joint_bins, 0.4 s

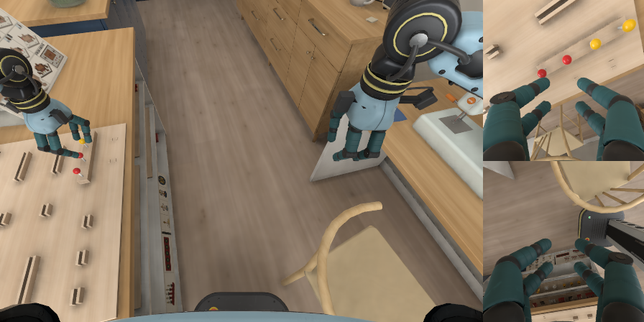R joints 87 57 -71 121 -83 105 64, 397 -198 241, 0 0 -100, -100 0 0, 29, tips 19 -23 131, 19 22 131, -19 23 131, -19 -23 131. L joints 95 69 -102 83 -86 83 -2, 494 436 122, -1 -1 -100, 97 -26 -1, 34, tips 19 25 131, 19 -25 130, -19 -26 131, -19 25 131. Torso joints 730. Base. Head 0 55. Camera 125 1 579, 57 0 -82, 0 -100 0

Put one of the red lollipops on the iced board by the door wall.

128 128 128 128 128 128 128 67 128 128 128 128 128 128 128 128 128 128 128 128 123 124 126 118 130 121 121 77 128 128 128 128 128 128 128 128 128 128 128 128 128 128 128 128 128 128
